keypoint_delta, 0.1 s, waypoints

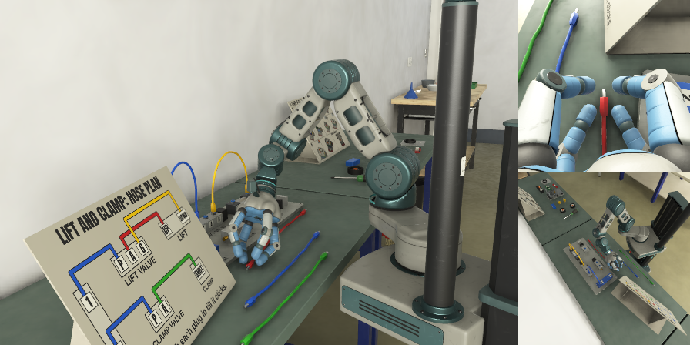R -35 489 1073, -22 71 -67, -52 50 69, 38, tips 0 -28 157, 28 0 157, 0 29 157, -28 0 157. Base. Camera 521, -1 26 97, 100 3 0

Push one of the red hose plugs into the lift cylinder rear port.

R500503499494507510507494493t500503499i494500498m500494498r505500498 B500500500
